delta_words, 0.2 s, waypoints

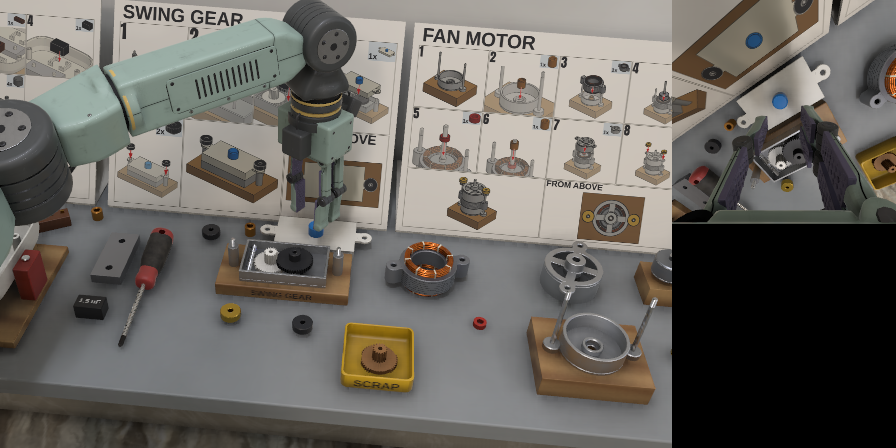R -4 605 800, 0 100 -1, 79 -1 -61, 38. Camera 686, 3 62 78, 100 -5 0

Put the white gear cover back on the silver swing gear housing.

R right 5 down 12 away 15 tipaway 1 ccw 27
